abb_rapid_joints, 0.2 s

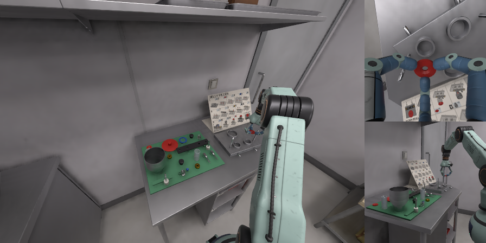R joints 56 43 64 7 69 -78, 341 -519 132, -1 0 -100, 94 34 0, 29, tips 0 -23 132, 20 11 132, -20 11 132. Torso joints 280. Base. Camera 48 167 665, 70 -39 -60, -49 -87 0
MoveAbsJ [56.4,42.7,64.2,6.5,69.1,-78.3], vmax, fine, tool0;
g_MoveTo 29.4;
Set_thumb [0.0,-23.0,131.6];
Set_index [19.6,11.0,131.9];
Set_middle [-19.8,11.0,132.1];
Set_torso [280.0];
Set_base [0.0,0.0,0.0];

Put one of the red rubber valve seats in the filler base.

MoveAbsJ [56.3,43.6,65.9,6.9,66.3,-78.7], vmax, fine, tool0;
g_MoveTo 14.7;
Set_thumb [0.0,-21.6,130.6];
Set_index [15.7,9.1,130.2];
Set_middle [-16.3,9.2,129.9];
Set_base [-0.1,-0.1,0.0];
